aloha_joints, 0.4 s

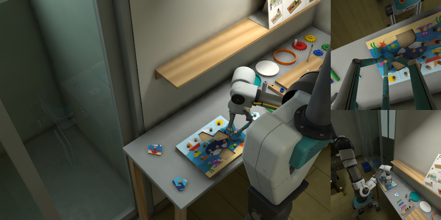R joints -3 36 -22 116 32 -97 -7, 382 -306 53, 0 0 -100, 78 63 0, 7, tips 0 -11 199, 8 5 199, -7 4 199. Torso joints 519. Base. Camera -224 515 1262, 54 -41 -73, -64 -77 -4
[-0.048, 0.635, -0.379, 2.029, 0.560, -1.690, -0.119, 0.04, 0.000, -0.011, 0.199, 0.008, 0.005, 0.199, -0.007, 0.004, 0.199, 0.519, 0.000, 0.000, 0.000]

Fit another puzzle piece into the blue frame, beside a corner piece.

[-0.050, 0.631, -0.384, 2.018, 0.555, -1.679, -0.120, 0.00, 0.000, -0.002, 0.196, -0.004, -0.003, 0.194, 0.004, -0.003, 0.194, 0.519, 0.000, 0.000, 0.000]
